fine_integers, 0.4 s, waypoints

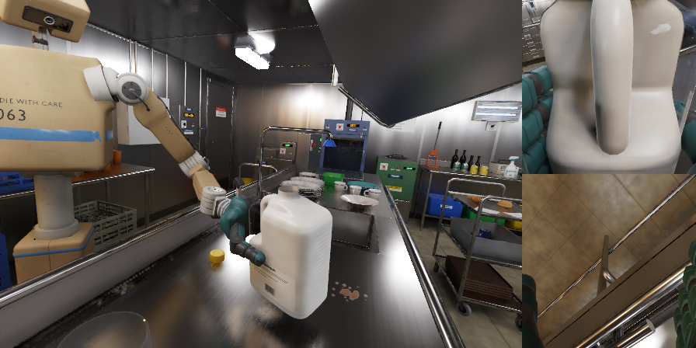R 662 -241 208, 0 0 -100, 0 100 0, 156, tips 0 -96 181, 43 93 184, 14 93 184, -14 93 184, -43 93 184. L 552 579 160, 91 39 -13, 37 -92 -15, 111, tips 0 73 179, 43 -64 184, 14 -64 184, -14 -63 184, -43 -63 184. Camera 1032 311 419, -90 40 -18, 39 92 6
66200,-24053,20759,17,-31388,54,15640,0,-9582,18063,4273,9286,18368,1424,9285,18368,-1424,9286,18368,-4273,9286,18368,55222,57867,15953,-21056,-2574,-17923,11092,0,7321,17903,4273,-6353,18397,1425,-6358,18397,-1424,-6349,18397,-4273,-6348,18397

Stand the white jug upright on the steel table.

66129,-24070,20782,10,-31383,61,15640,0,-9581,18064,4273,9284,18368,1424,9284,18368,-1424,9284,18368,-4273,9284,18368,52907,61804,13587,-21178,-4458,-18643,9590,0,3757,17909,4273,-5139,18414,1424,-5142,18414,-1424,-5137,18413,-4273,-5135,18414
